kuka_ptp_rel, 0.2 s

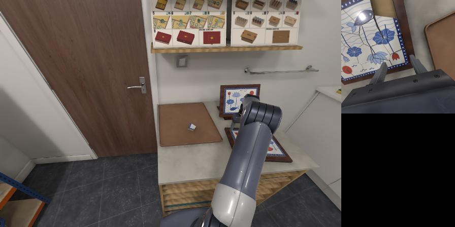R joints 35 59 46 0 75 154, 561 -353 884, 0 0 -100, 16 99 -1, 65. Torso joints 455. Base. Camera 27 144 1492, 77 -7 -63, -10 -100 0

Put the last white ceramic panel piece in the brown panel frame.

PTP_REL {A1 0.01, A2 -0.17, A3 -0.23, A4 0.00, A5 0.40, A6 -0.01}
